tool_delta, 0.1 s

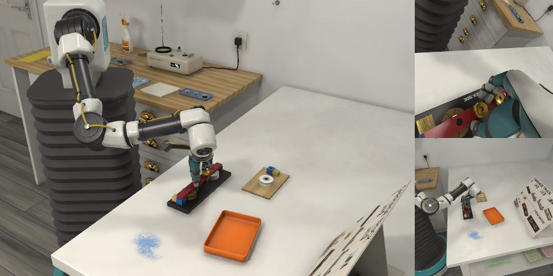R -32 762 1155, 0 100 0, -7 0 100, 39, tips 15 20 125, 24 74 125, 6 74 126, -10 40 65, -22 40 58. Base. Camera 825, 0 47 88, 100 -1 0

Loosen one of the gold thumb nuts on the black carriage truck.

R500500501500500534501t500500500i500500500m500500500r500500501l500500500 B500500500
